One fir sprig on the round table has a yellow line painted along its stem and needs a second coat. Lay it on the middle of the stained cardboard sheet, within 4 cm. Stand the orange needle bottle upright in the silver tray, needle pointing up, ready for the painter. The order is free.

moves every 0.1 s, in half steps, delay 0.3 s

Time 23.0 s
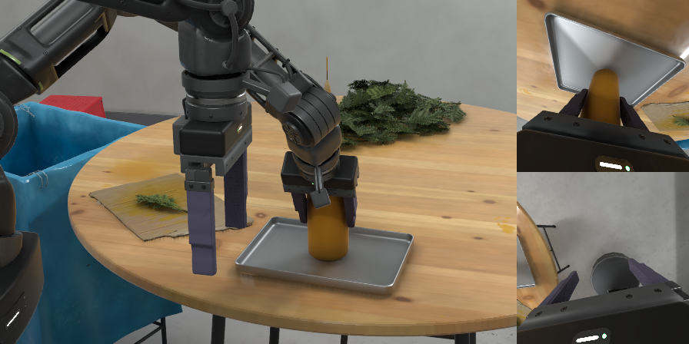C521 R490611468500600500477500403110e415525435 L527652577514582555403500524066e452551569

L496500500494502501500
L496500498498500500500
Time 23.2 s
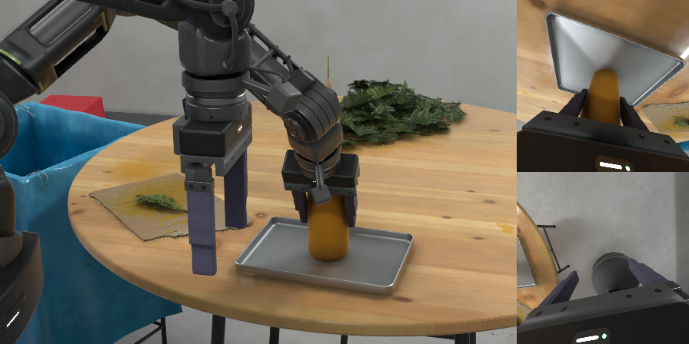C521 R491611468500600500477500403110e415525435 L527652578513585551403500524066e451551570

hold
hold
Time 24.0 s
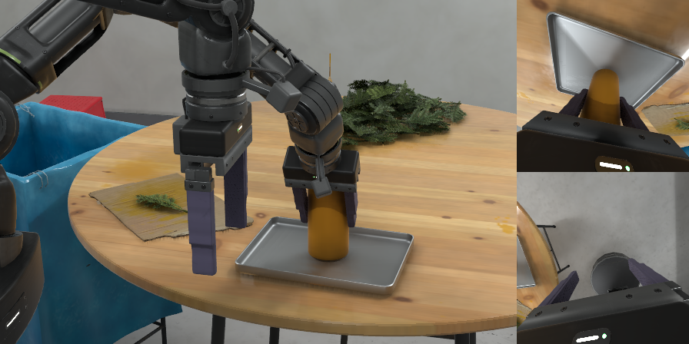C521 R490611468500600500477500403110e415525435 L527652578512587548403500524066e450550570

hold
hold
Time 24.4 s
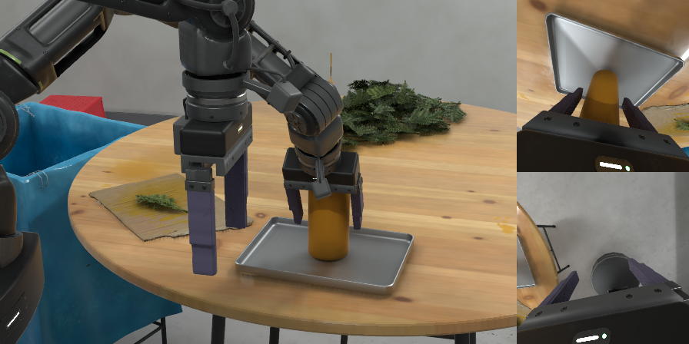C521 R491611468500600500477500403110e415525435 L527653578512587548403500524091e450551570

L485478446
L479468428
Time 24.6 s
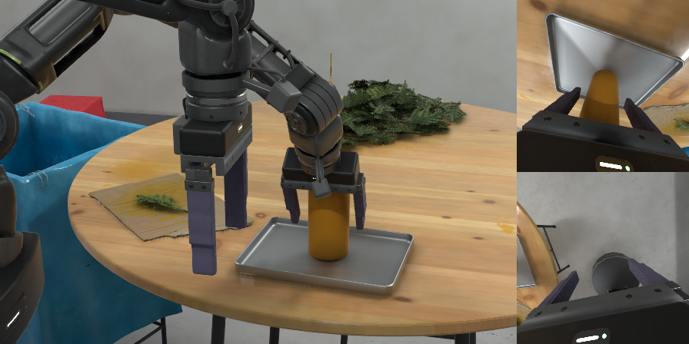C521 R490611468500600500477500403110e415525435 L527653578512587548403500524096e450550570

L479458422e499470466
L479450426e494462455
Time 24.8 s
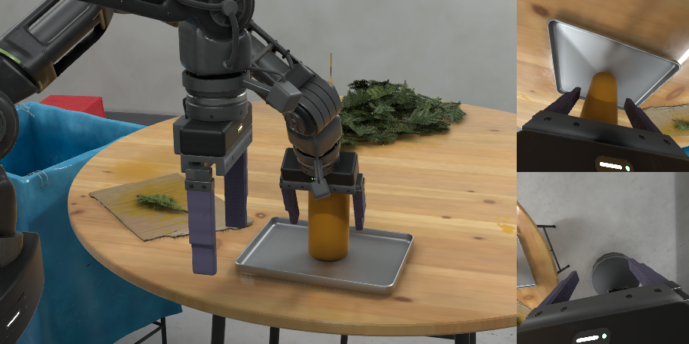C521 R490611468500600500477500403110e415525435 L526652575512587548403500524096e450550569

L482450438e492464459
L486458454e493474467
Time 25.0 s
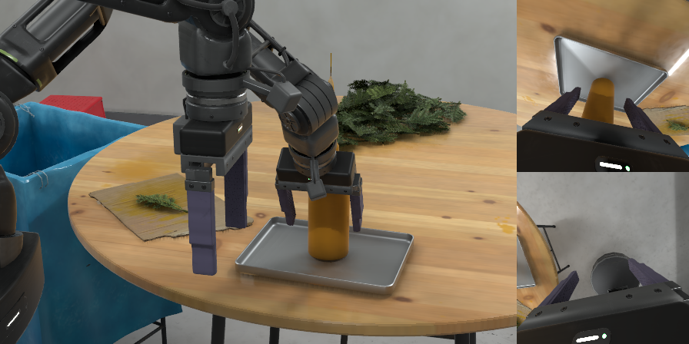C521 R490611468500600500477500403110e415525435 L524648565513587548403500525096e450545565

L492474475e496484480
L495488489e499494490
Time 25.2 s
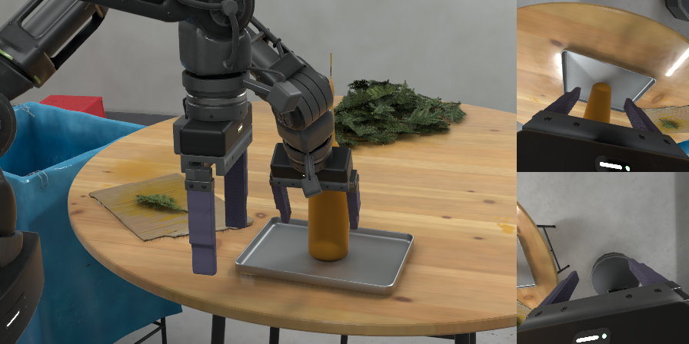C521 R490611468500600500477500403110e415525435 L522642557513587548403501525096e449541560

L498496498
hold
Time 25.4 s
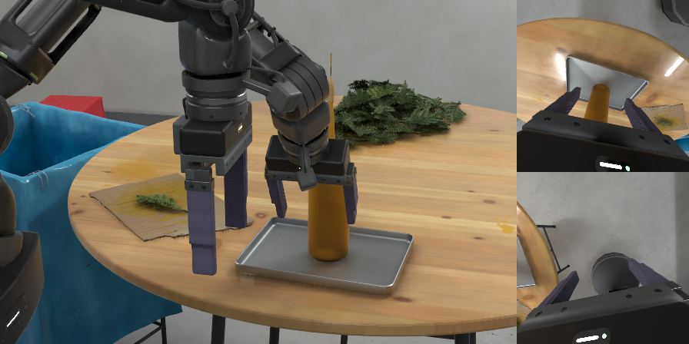C521 R490611468500600500477500403110e415525435 L521638553513587548403500525096e448539558

hold
hold
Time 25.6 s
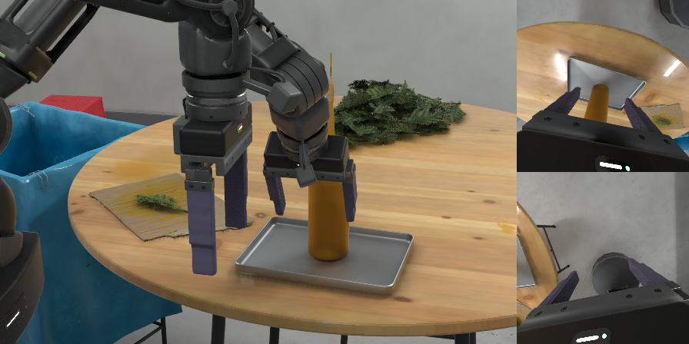C521 R490611468500600500477500403110e415525435 L521638553512587548403500524096e448538557

hold
hold
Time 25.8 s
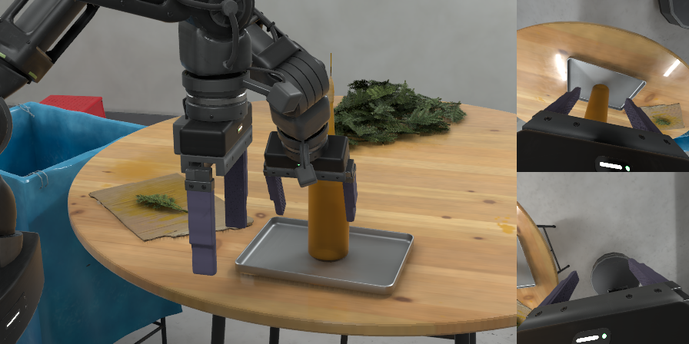C521 R490611468500600500477500403110e415525435 L521638553512587548403500524096e448539557

hold
hold
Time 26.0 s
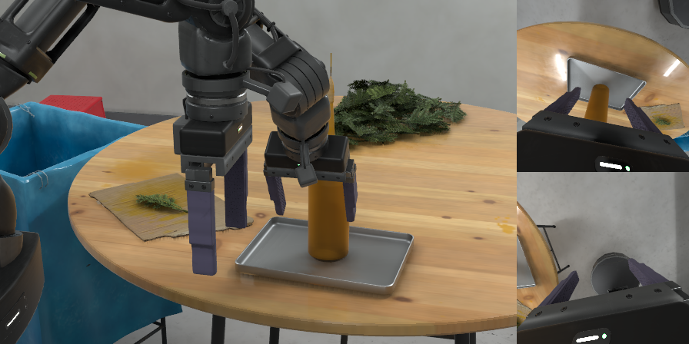C521 R490611468500600500477500403110e415525435 L521638553512587548403500524096e448539557

hold
hold
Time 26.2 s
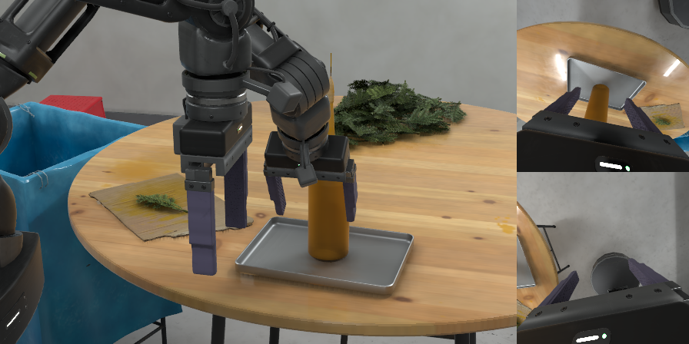C521 R490611468500600500477500403110e415525435 L521638553512587548403500524096e448539557

hold
hold
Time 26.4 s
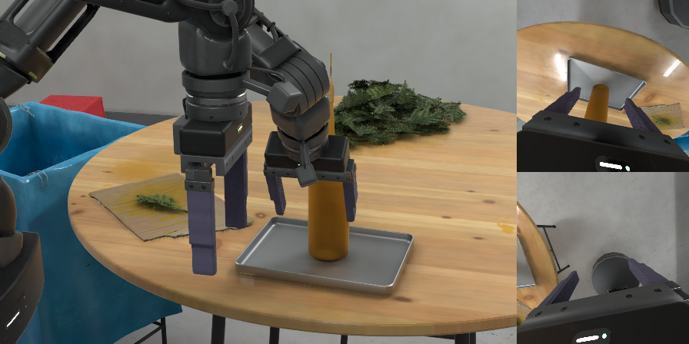C521 R490611468500600500477500403110e415525435 L521638553512587548403500524096e448539557

done
